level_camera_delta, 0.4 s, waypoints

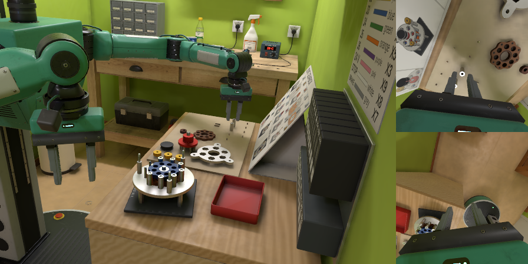R -203 321 502, 0 100 0, -96 0 -28, 46. L 159 439 1145, 0 100 0, -100 0 -4, 26. Camera 503, 2 41 91, 100 -6 0

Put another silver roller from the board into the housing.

R500500500 L499517500
